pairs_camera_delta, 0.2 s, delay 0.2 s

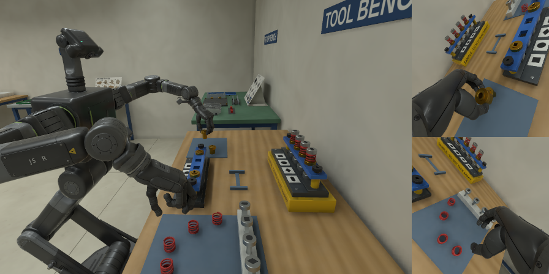R -80 168 530, 4 94 35, 97 -11 20, 44, tips 15 17 124, 24 76 125, 7 76 125, -10 41 67, -21 40 59. L -7 -31 1212, 4 94 34, -77 -19 60, 32, tips 15 -24 124, 24 -71 125, 6 -70 125, -10 -42 56, -22 -42 51. Base. Camera 1359, -4 -94 -35

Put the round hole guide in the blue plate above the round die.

R: position x=+0 y=+0 z=+0 grip=-1 thumb thumb_x=+0 thumb_y=+0 thumb_z=+0 index index_x=+0 index_y=+0 index_z=+0 middle middle_x=+0 middle_y=+0 middle_z=+0 ring ring_x=+0 ring_y=+0 ring_z=+0 little little_x=+0 little_y=+0 little_z=-1 | L: position x=-11 y=+10 z=-104 rotation rx=-0.1 ry=+3.8 rz=+1.3 grip=-14 thumb thumb_x=+2 thumb_y=-26 thumb_z=-8 index index_x=-2 index_y=+15 index_z=-3 middle middle_x=+0 middle_y=+13 middle_z=-4 ring ring_x=+0 ring_y=+0 ring_z=+0 little little_x=+1 little_y=+0 little_z=+1 | base forward=+0 left=+0 turn_left=+0.0
